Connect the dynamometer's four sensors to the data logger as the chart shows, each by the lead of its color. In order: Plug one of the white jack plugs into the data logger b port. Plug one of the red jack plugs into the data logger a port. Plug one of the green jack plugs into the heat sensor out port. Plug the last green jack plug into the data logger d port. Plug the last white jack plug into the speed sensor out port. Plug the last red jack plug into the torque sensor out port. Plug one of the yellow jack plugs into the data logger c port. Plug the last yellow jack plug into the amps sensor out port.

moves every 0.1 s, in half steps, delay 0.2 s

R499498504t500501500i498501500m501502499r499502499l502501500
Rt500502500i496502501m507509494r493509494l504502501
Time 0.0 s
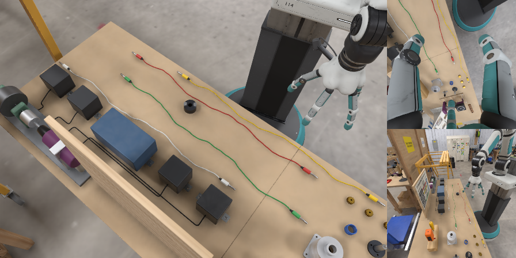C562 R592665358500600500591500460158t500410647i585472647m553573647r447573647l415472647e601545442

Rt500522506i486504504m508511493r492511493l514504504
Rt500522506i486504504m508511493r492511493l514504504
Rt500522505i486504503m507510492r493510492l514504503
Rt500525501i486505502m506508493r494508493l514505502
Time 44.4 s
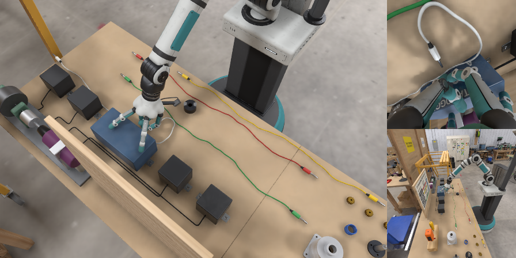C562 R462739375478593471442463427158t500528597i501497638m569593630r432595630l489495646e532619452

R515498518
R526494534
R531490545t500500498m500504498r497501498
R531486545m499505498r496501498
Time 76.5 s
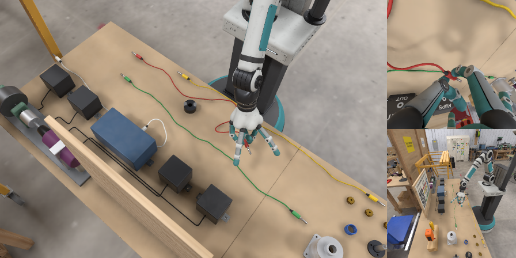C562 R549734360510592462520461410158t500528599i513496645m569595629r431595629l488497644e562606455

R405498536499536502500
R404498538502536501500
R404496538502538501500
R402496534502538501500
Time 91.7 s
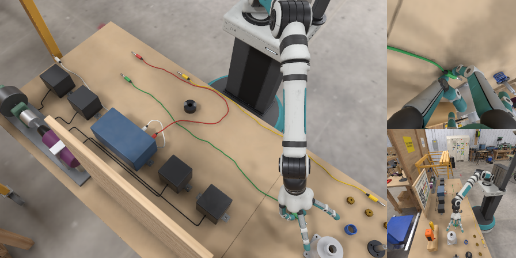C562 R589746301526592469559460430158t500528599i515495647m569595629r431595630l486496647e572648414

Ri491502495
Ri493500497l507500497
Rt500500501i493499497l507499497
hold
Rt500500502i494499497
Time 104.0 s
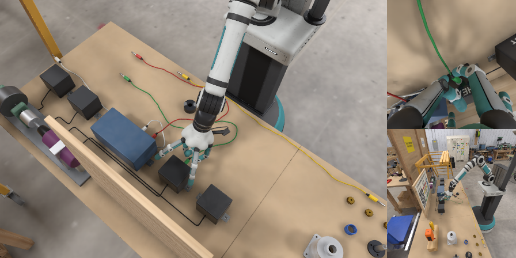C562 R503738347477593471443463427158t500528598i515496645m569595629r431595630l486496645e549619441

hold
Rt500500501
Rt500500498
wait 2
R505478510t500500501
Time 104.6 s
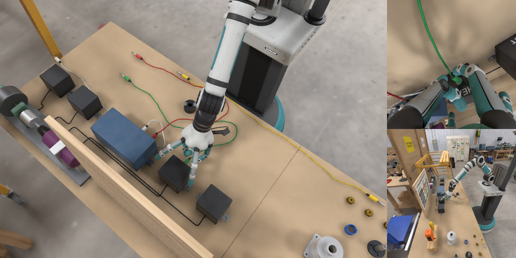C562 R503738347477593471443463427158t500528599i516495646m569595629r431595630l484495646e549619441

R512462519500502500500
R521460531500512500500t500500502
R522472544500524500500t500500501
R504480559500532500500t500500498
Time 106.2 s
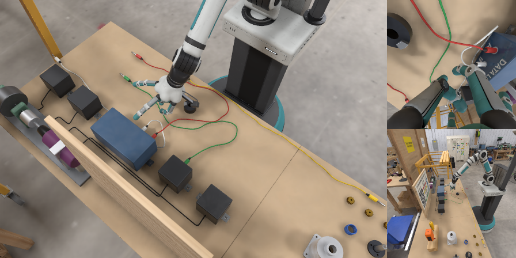C562 R474730395462592497408462493158t500528598i516495646m569595629r431595630l484495646e546608460

R430498577501538503500
R430496577501538503500t500499498
R431498575502538501500
R432504573500538500500t500500499
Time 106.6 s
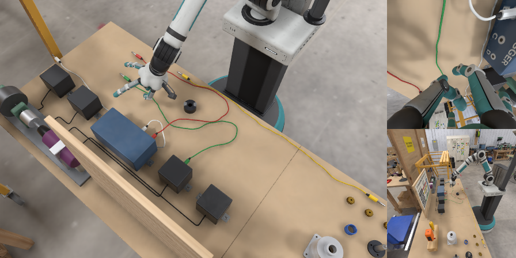C562 R459730412462592508410461519158t500528600i516495646m569595629r431595630l484495646e541609462

R432508573499538502500
R436514571501536503500t500500501
R442516565501534503500t500500502
R455518550502528501500t500500501
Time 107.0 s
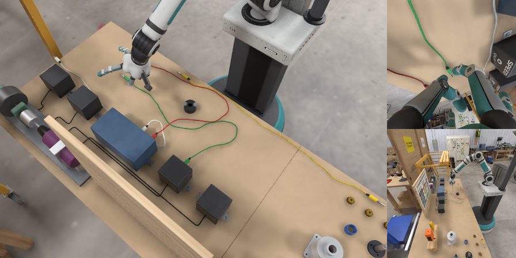C562 R444732428466592518419461543158t500528598i516495646m569595629r431595630l484495646e533612464

R468514537502520501500t500500499
R484506518t500500498
Rt500500499
hold
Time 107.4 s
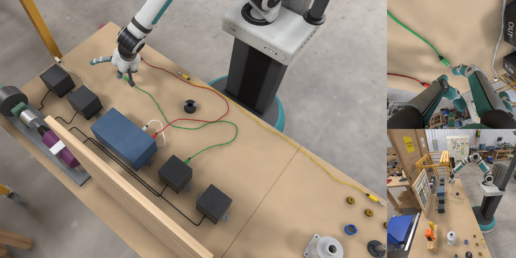C562 R436735438469592525428460557158t500528599i516495646m569595629r431595630l484495646e525616465

R502498501t500500501
Rt500500502
Rt500500501
Rt500500499
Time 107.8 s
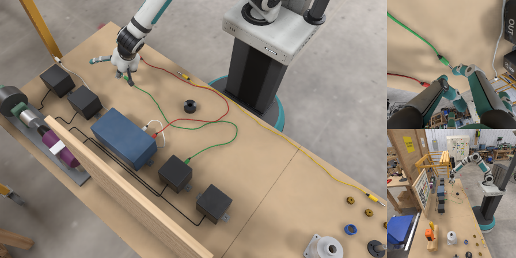C562 R435735438469592525428460557158t500528599i516495646m569595629r431595630l484495646e524616465

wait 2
R502500501
Rt500500501
R502498501t500500502
R506508501500504500500t500500501
R512528500500506500500t500500498
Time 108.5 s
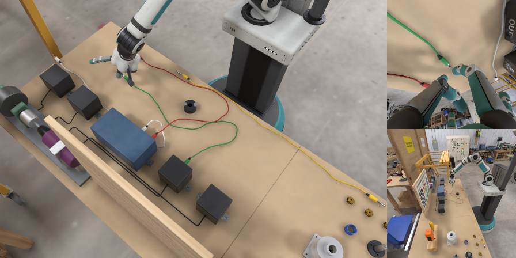C562 R435735438469592525428460557158t500528598i516495646m569595629r431595630l484495646e524617465

R512540500500506500500
R509538501t500500499
R506532501
R503530502t500500502
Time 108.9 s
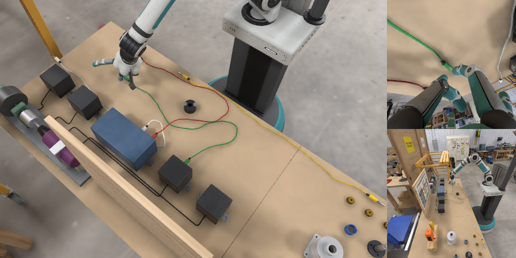C562 R437741438470592526430460559158t500528598i516495646m569595629r431595630l484495646e523618463

R501520503t500500502
R501508503t500500501
Rt500500498i501499501l500499501
R501504503500502500500i501498502l500498502
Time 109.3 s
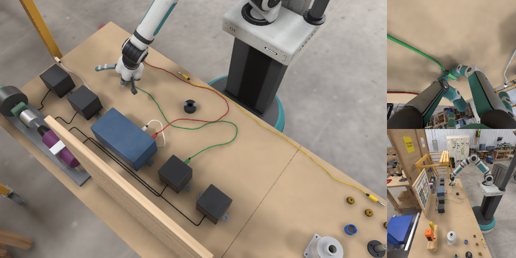C562 R438746437470592526430460560158t500528599i515496646m569595629r431595630l485496646e521621462

Ri500498502l500497502
Rt500500501i500497502l500495502
Ri489502495l511501494
Rt500500503i489503494l512502494
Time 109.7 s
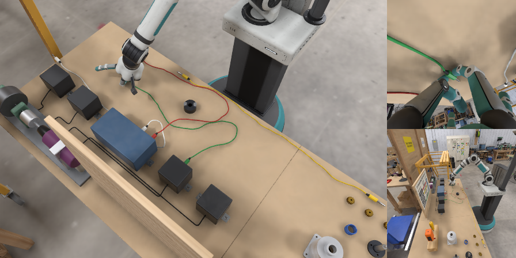C562 R438746437470592526431460560158t500528597i515496646m569595629r431595630l485496647e520621462

Rt500500501i491502495l509502495
Rt500500498i493500496l508500496
Ri493499497l507499497
hold
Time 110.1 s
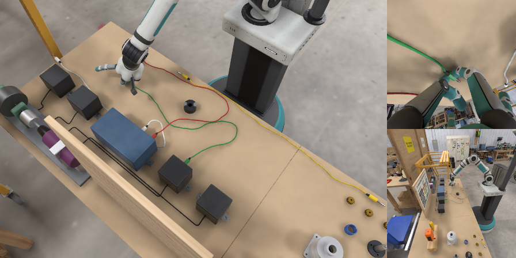C562 R438747437470592526431460560158t500528600i512498645m569595629r431595630l488498645e520621461

Rt500500501
Ri494499497
Rt500500502l506500497
hold
hold
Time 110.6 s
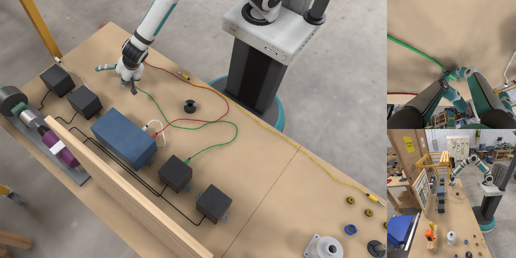C562 R438747437470592526431460560158t500528598i512498645m569595629r431595630l488497645e520621461

R502486504
R503468502
R508452495t500500499
R512450488t500499500l508501496
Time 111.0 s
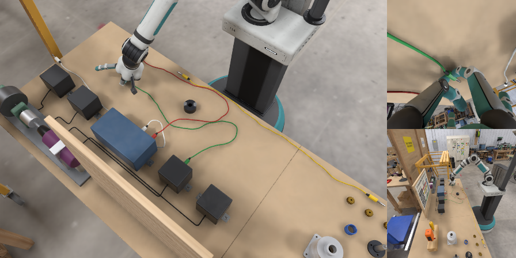C562 R438745437470592526431460560158t500528599i513497645m569595629r431595630l488497645e521621462

R513458487t500500501l509501495
R513470487t500500501
R507484493t500500498l510501495
R503492499
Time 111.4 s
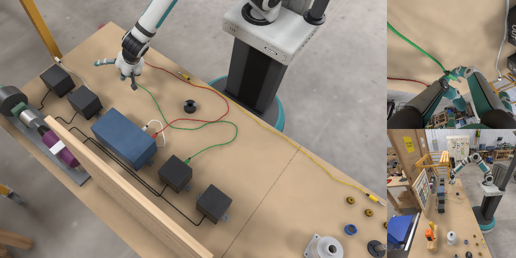C562 R440736435470592526431460560158t500528600i513497645m569595629r431595630l488497645e525616463

hold
hold
R505498496498492499500
R511498490498482499500
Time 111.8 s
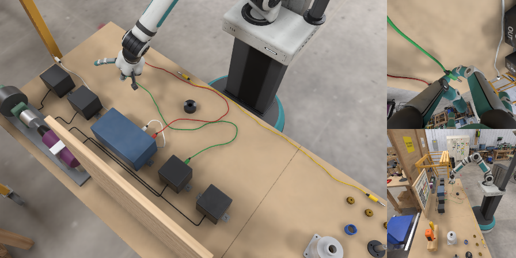C562 R441735434470592526431460560158t500528597i514496646m569595629r431595630l489498645e527616463

R514498485500474500500
R516496482500468500500
R517496480500464500500
R518496478500464500500
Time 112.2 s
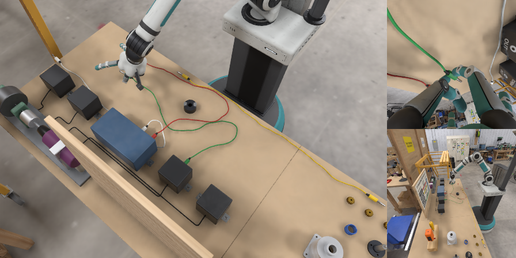C562 R442735431467592522423460550158t500527598i514496646m569595629r431595630l489498645e528614464

R516496477500464500500
R514496478498464499500
R512498477498464499500
R510498476498464499500
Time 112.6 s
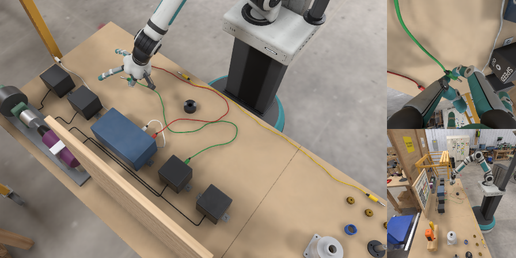C562 R446734425462592511411461524158t500527598i514496646m569595629r431595630l489498645e533611465

R507498476500464500500
R507500476501462498500
R507500476499462497500
R505500477498464499500
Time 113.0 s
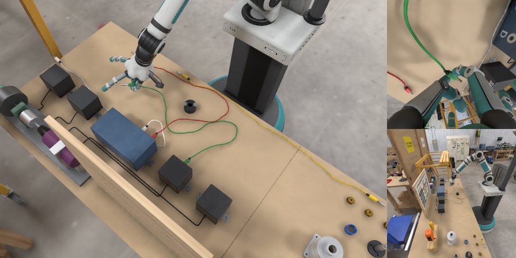C562 R447734420461592502408461502158t500527597i514496646m569595629r431595630l489498645e534610466

R505500477500464500500
R506502475500464500500
R505502473498464499500
R502502473498464499500
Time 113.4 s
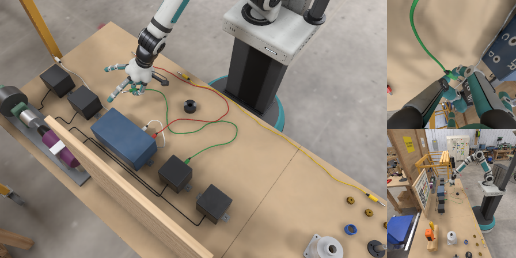C562 R448734414463592491411462477158t500527598i514496646m569595629r431595630l489498645e534610466

R501500475498464499500
R503502476500462500500
R503504476500462500500
R503506476498464499500
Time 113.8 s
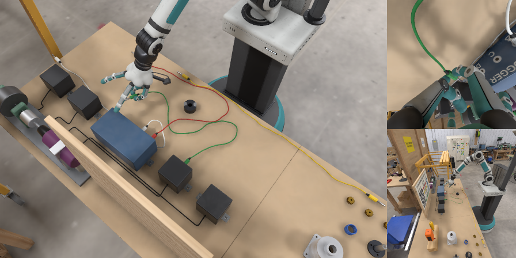C562 R449735407468593480421462451158t500528597i514496646m569595629r431595630l490498645e532611465

R502510478498466499500
R501510479500468500500
R502508485500474500500
R504506490500480500500
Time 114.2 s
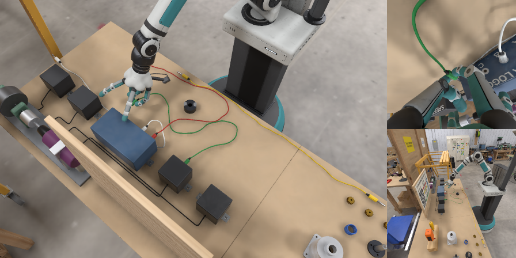C562 R450737402473593473434462435158t500527598i514496646m569595629r431595630l490498645e530613464

hold
R501500498498496499500
hold
R501498503500500500500
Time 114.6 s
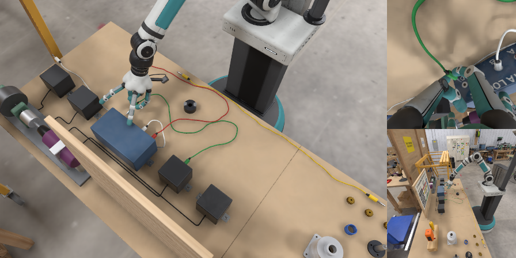C562 R450739400477593471442462428158t500528597i514496646m569595629r431595630l490498645e528615463

hold
hold
R491494492
R483492482
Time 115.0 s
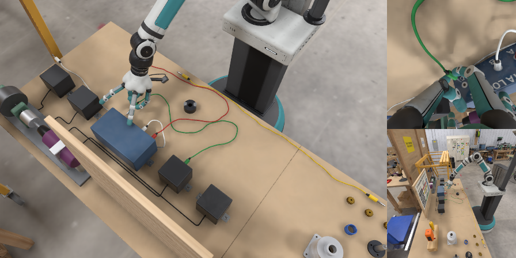C562 R450739400477593470442462427158t500527598i514496646m569595629r431595630l490498645e528615464

R483496482
R488500488
R489500491
R490502494
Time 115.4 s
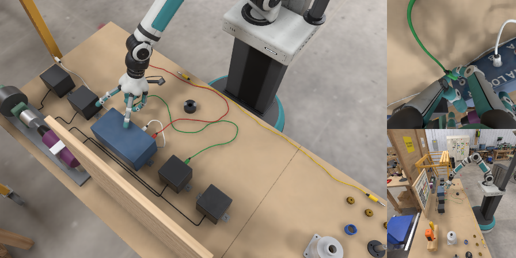C562 R447738397477593471442463427158t500527597i514496646m569595629r431595630l490498645e527616462

R491500492
R495498490
R496498488
R493498489
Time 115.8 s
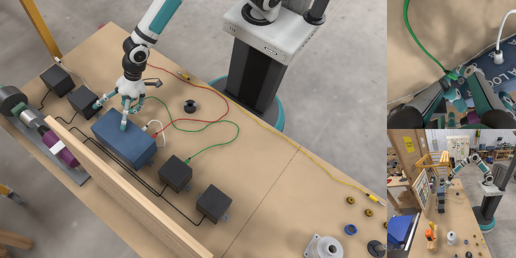C562 R445738394477593470442463427158t500527597i514496646m569595629r431595630l490498645e525618461

hold
hold
hold
hold
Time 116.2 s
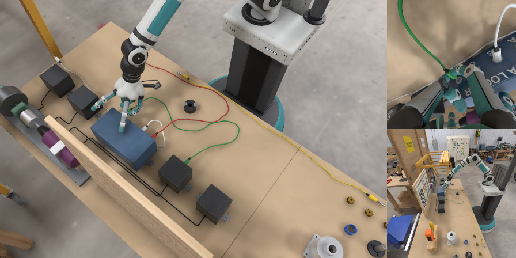C562 R444738393477593471442463427158t500527598i514494647m569595629r431595630l490495645e524619459

Rt500500499i505498500l495498500
hold
Rt500500501i505499500l495499500
Rt500500502i504499500l494499500
Rt500500502i501501500l497500501
Rl499501502
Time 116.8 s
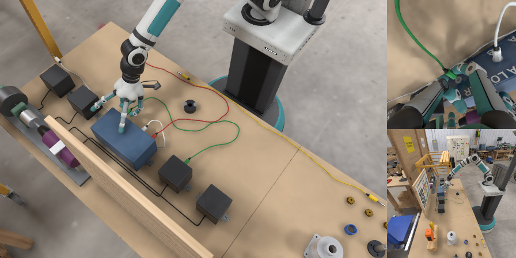C562 R443739392477593471442463427158t500527597i519492646m569595629r431595630l486494644e524619459

Rt500500499l502501501
Rt500500498i499501500l502501501
Rt500500499
hold
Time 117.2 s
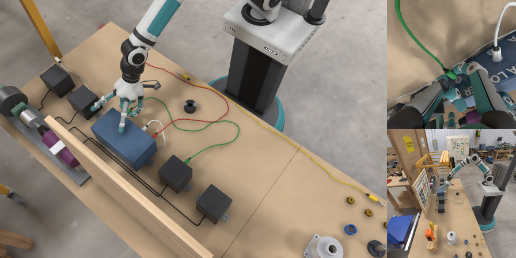C562 R444738392477593470442462427158t500528598i520493646m569595629r431595630l484494646e524619459

Rt500500502
hold
R502498504
R510500511t500500499
R516502519t500500498
